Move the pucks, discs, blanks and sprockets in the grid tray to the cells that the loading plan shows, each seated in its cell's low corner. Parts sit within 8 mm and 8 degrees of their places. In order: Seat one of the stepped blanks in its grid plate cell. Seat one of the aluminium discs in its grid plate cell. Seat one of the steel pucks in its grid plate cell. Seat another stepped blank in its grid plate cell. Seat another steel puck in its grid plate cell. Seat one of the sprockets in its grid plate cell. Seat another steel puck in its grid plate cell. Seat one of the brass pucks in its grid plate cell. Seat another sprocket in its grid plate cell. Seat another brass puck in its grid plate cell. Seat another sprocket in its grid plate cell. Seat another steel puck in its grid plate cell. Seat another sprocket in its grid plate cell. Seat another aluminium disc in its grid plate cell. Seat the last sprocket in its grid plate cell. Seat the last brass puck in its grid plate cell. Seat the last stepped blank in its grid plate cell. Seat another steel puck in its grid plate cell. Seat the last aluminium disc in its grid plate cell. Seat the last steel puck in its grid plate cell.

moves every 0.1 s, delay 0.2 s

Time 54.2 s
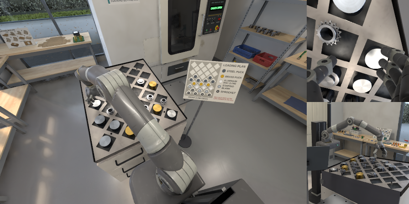C548 R387668405495599511400495503098t500439676i530560678m500560678r470559678e459570332 E473548

R482509509500501501500
R492505505
hold
hold
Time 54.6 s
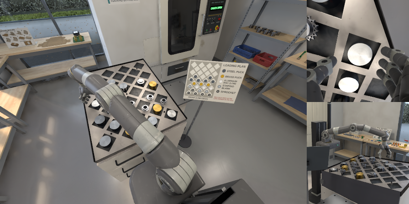C548 R375670409495599510400495505098t500439676i530560678m500560678r470559678e451589336 E473548

hold
R498516502t500507500i500492500m500493500r500493500
R497529503t500512500i500488500m500489500r500489500
R497528503i500488500m500488500r500489500
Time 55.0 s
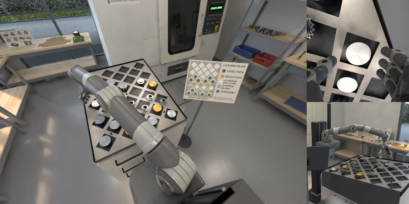C548 R374670410494599511400494505097t500439676i530559678m500560678r470559678e450592336 E473548

R498516502i500488500m500488500r500488500
R501506500t500509500i500488500m500488500r500488500
Rt500511500i500488500m500488500r500488500
Rt500504500i500499500m500497500r500499500
